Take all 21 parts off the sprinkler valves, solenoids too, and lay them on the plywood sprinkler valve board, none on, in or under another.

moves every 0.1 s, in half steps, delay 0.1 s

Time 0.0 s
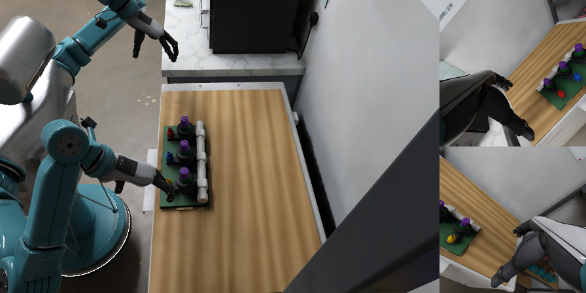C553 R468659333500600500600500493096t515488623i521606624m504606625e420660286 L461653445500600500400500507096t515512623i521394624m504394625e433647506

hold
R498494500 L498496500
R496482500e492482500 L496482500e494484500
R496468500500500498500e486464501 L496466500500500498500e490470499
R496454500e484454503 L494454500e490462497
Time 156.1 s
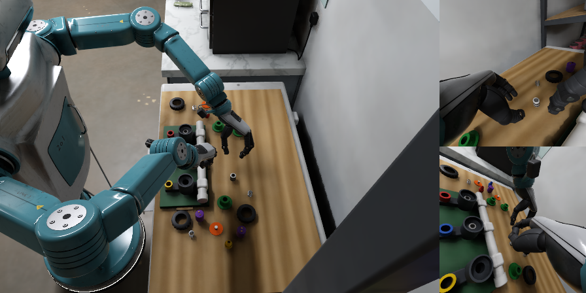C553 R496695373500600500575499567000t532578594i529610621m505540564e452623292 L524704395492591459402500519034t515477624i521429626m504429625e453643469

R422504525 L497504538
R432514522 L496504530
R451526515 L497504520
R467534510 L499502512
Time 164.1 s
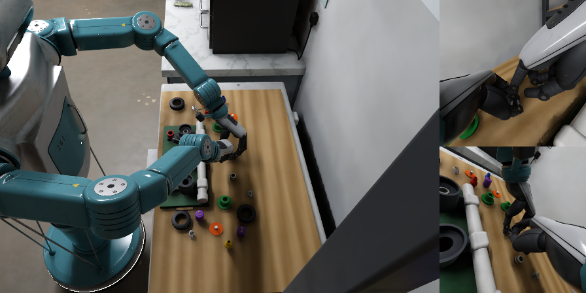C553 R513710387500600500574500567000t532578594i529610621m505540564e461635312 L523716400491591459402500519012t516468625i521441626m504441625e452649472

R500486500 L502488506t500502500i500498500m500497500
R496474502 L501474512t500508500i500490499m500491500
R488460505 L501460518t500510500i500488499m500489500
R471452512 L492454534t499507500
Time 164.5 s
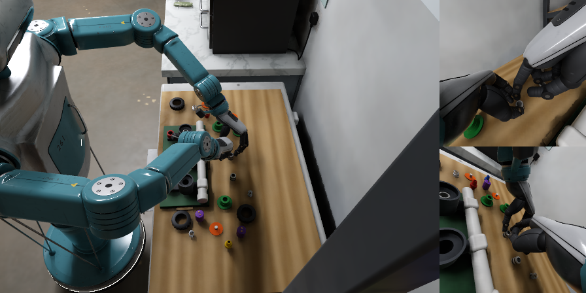C553 R512706387500600500574500567000t532578594i529610621m505540564e461633311 L523712402491591459402500519024t516473625i521435625m504434625e452648473

R451452521 L474456552i500496500m500496500
R432456532 L455466567e461470574
R417464539 L439478576e448474583
R409476540 L431490580500500500500e438482584
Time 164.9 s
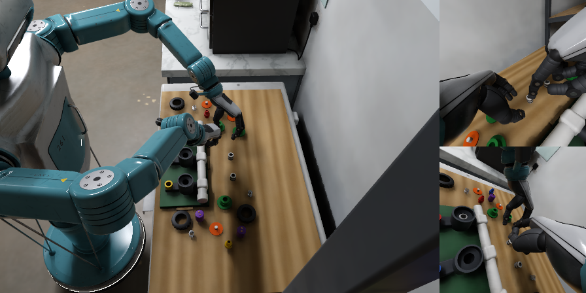C553 R500696392500600500574500567000t532578594i529610621m505540564e459626310 L516704414492591459402500519035t515478625i521428625m504428625e447642485

R411486540 L427496579e430492582
R417498539 L425500577e425496575
R426506533 L427504575e423500567
R438518526 L433506568e424502557
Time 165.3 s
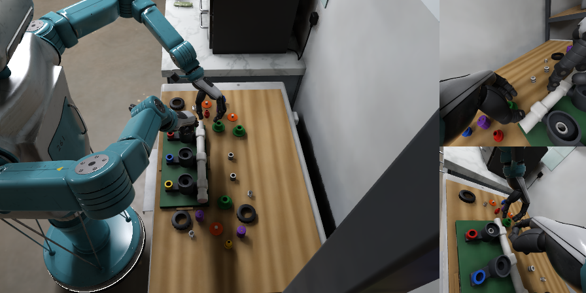C553 R482694401500600500574500567000t532578594i529610621m505540564e459621315 L501703431493591459402501519035t515478625i521428625m504428625e432640503

R455530519 L440508560e429504547
R473534512 L448508553e439504536
R490536505 L455508545
R500530500 L463504538
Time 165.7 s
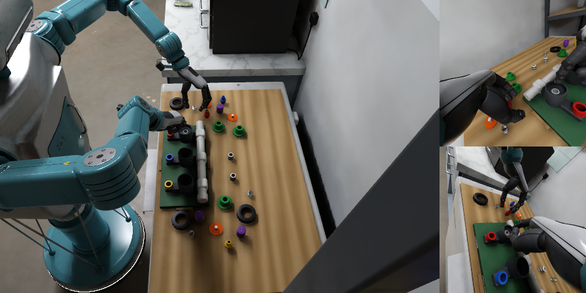C553 R473700405500600500574500567000t532578594i529610621m505540564e460623320 L489704444492591459402501519035t515478625i521428625m504428625e417641513

R500520498 L470504530
R500512500 L476504522
L483504515
L491502507
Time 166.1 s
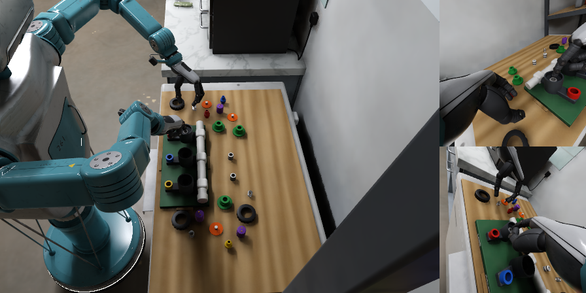C553 R474704405500600500574500567000t532578594i529610621m505540564e461627321 L483705450492591459402500519035t515478625i521428625m504428625e408642518

hold
hold
hold
R500506500
R498512500
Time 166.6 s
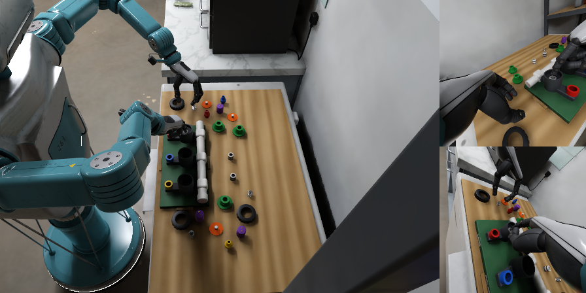C553 R474704405500600500574500567000t532578594i529610621m505540564e461627321 L482705451492591459402500519035t515478625i521428625m504428625e407642518

R498512500
R500510500
R500512500
R500516500
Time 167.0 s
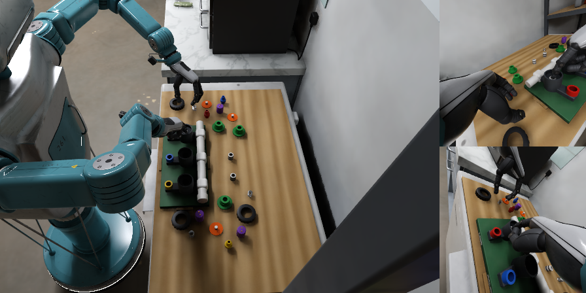C553 R473707405500600500574500567000t532578594i529610621m505540564e461628321 L482705451492591459402500519035t515478625i521428625m504428625e407642518

R500518500
R498520498
R498520498
R500520498i500498501
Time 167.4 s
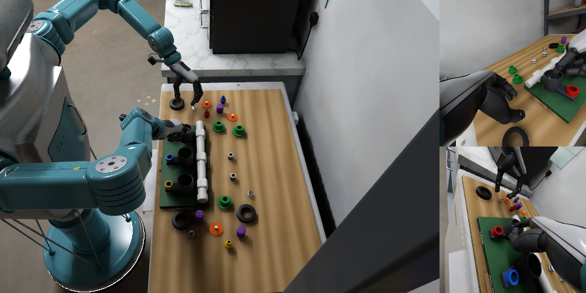C553 R473709405501600501574499567000t532578594i529612621m505540564e462631321 L482705451492591459402500519035t515478625i521428625m504428625e407642518

R500520498i500497501
hold
R500518498i500497501
hold
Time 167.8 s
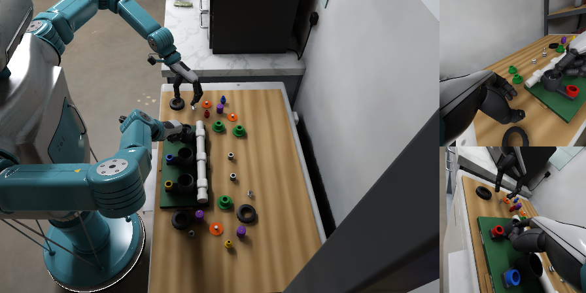C553 R474710405502600503574497567000t532578594i529611620m505540564e462632321 L482705451492591459402500519035t515478625i521428625m504428625e407642518

Ri500497502
Ri500496502
Lt500498500i500502500m500502500
R500508498e499490512 Lt500494499m500501500
R498498498e497480512 Lt500498500m500502500
R498478498
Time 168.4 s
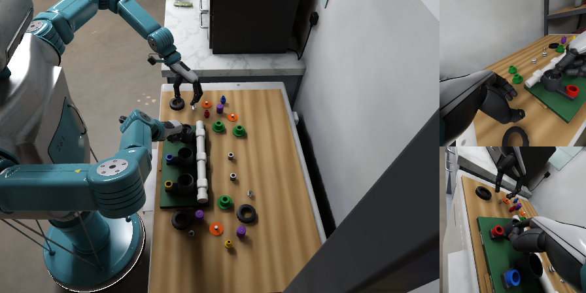C553 R474710405502600503574497567000t532578594i529611621m505540564e462632321 L482705451492591459402500519032t515476624i521430625m504429625e407642518

R498458500
R497436508 Lt500501500
R497430520i500497501
R495454552
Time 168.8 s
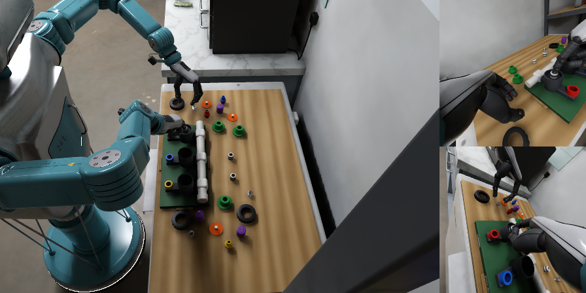C553 R473701405500600500574500567000t532578594i529608622m505540564e460624321 L482705451492591459402500519031t515476625i521430625m504430625e407642518

R493486582i501500500 L500502500
R492516592i500501500 L500506500
R492534586i500501499 L498512496
R494548568i499501499e504566562 L497522490
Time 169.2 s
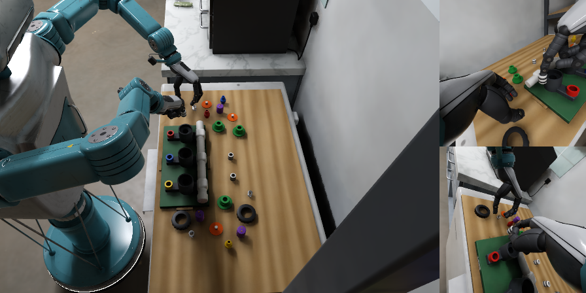C553 R472697420499600500574501567000t532578594i529607623m505540564e460623335 L482705451492591459402500519031t515476624i521430625m504430625e407642518

R497554548i500502499e508588537 L497528486
R498556528502500498500e507586518 L499532484
R499552514e504572506 L499532484
R500544504i500501500e502562498 L497528488
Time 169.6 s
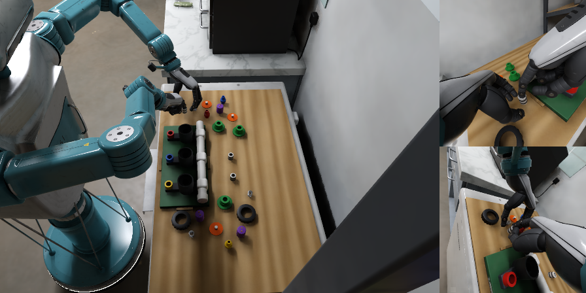C553 R471707431499600500574501567000t532578594i529609621m505540564e461638345 L482711448492591459402500519031t515476624i521430625m504430625e410644517

R500536500e500554494 L497520490
R500526500e498542494 L499514492
R500516500e498528496 L500510496
Re500512498
